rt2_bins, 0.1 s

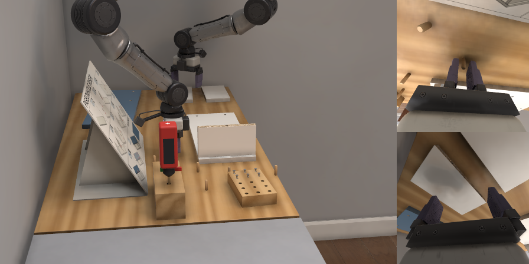R 340 -208 842, 0 0 -100, -98 -21 0, 94. L -18 261 808, 0 0 -100, 72 -69 0, 20. Base. Camera -1131 1452 1477, 61 -71 -36, -76 -65 -1

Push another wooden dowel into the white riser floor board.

0 128 128 128 128 128 128 0 128 128 128 128 128 128 255 128 128 128
